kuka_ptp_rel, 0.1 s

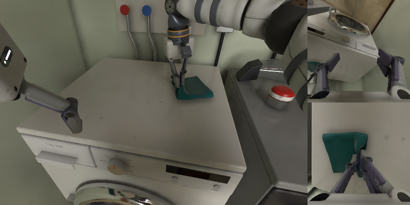R joints 137 45 62 62 -75 -96 37, 500 -397 898, -5 -10 -99, 41 90 -12, 6. L joints 138 20 105 111 -76 -97 75, 344 6 1011, 32 -12 -94, 34 94 0, 99. Torso joints 390. Camera 130 -48 1167, 68 -44 -59, -55 -84 0

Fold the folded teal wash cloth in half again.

R: PTP_REL {A1 -1.29, A2 0.04, A3 1.74, A4 -0.54, A5 -1.10, A6 -0.27, A7 -0.07}
R: GRIP(4.7)
L: PTP_REL {A1 0.09, A2 -0.04, A3 0.05, A4 -0.03, A5 0.04, A6 -0.05, A7 0.03}
